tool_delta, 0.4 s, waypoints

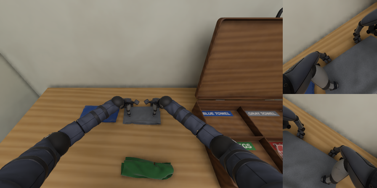R 85 670 509, -15 99 -3, -4 2 100, 74, tips 15 2 124, 23 91 126, 6 91 125, -10 40 66, -21 39 60. L -79 670 507, 15 99 -3, -6 -2 -100, 74, tips 15 -2 124, 24 -91 125, 6 -91 125, -9 -40 66, -21 -39 60. Base. Head 0 45. Camera 687, 0 71 71, 100 0 0

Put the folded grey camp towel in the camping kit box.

R500498501500500500492t500505500i500497500m500496500r500500500l500500500 L500502501500500500491t500494500i500505500m500505500r499500500l499500499 B500500500
